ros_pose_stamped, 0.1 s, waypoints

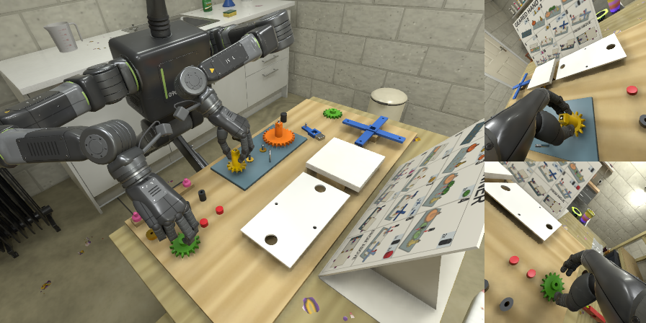R 530 -340 69, 0 0 -100, 100 9 0, 40, tips 15 19 125, 24 74 125, 6 75 126, -10 41 66, -22 39 60. L 451 -93 69, 0 -2 -100, -89 -46 0, 15, tips 16 -30 124, 24 -62 125, 7 -60 125, -10 -43 56, -22 -42 51. Base. Camera 879 -467 519, -57 52 -64, 72 69 -8
right_pose: {position: {x: 0.5298, y: -0.3405, z: 0.0689}, orientation: {x: -0.673, y: -0.740, z: -0.001, w: 0.002}}
right_gripper: {position: 0.0399}
right_thumb: {thumb_x: 0.0149, thumb_y: 0.0194, thumb_z: 0.1248}
right_index: {index_x: 0.0239, index_y: 0.0740, index_z: 0.1254}
right_middle: {middle_x: 0.0064, middle_y: 0.0746, middle_z: 0.1255}
right_ring: {ring_x: -0.0096, ring_y: 0.0407, ring_z: 0.0663}
right_little: {little_x: -0.0216, little_y: 0.0391, little_z: 0.0597}
left_pose: {position: {x: 0.4508, y: -0.0930, z: 0.0694}, orientation: {x: 0.855, y: -0.519, z: 0.006, w: 0.006}}
left_gripper: {position: 0.0151}
left_thumb: {thumb_x: 0.0160, thumb_y: -0.0305, thumb_z: 0.1244}
left_index: {index_x: 0.0243, index_y: -0.0615, index_z: 0.1255}
left_middle: {middle_x: 0.0066, middle_y: -0.0597, middle_z: 0.1253}
left_ring: {ring_x: -0.0100, ring_y: -0.0428, ring_z: 0.0560}
left_little: {little_x: -0.0219, little_y: -0.0419, little_z: 0.0508}
base: {forward: 0.0000, left: 0.0000, turn_left: 0.000}

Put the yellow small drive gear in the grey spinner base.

right_pose: {position: {x: 0.5294, y: -0.3413, z: 0.0689}, orientation: {x: -0.673, y: -0.740, z: -0.002, w: 0.002}}
right_gripper: {position: 0.0404}
right_thumb: {thumb_x: 0.0149, thumb_y: 0.0187, thumb_z: 0.1248}
right_index: {index_x: 0.0238, index_y: 0.0740, index_z: 0.1254}
right_ring: {ring_x: -0.0097, ring_y: 0.0407, ring_z: 0.0649}
right_little: {little_x: -0.0212, little_y: 0.0392, little_z: 0.0582}
left_pose: {position: {x: 0.4509, y: -0.0931, z: 0.0622}, orientation: {x: 0.855, y: -0.519, z: 0.007, w: 0.006}}
left_gripper: {position: 0.0009}
left_thumb: {thumb_x: 0.0181, thumb_y: -0.0448, thumb_z: 0.1202}
left_index: {index_x: 0.0226, index_y: -0.0546, index_z: 0.1234}
left_middle: {middle_x: 0.0061, middle_y: -0.0535, middle_z: 0.1224}
left_ring: {ring_x: -0.0103, ring_y: -0.0423, ring_z: 0.0563}
left_little: {little_x: -0.0212, little_y: -0.0411, little_z: 0.0514}
base: {forward: -0.0001, left: 0.0000, turn_left: 0.000}
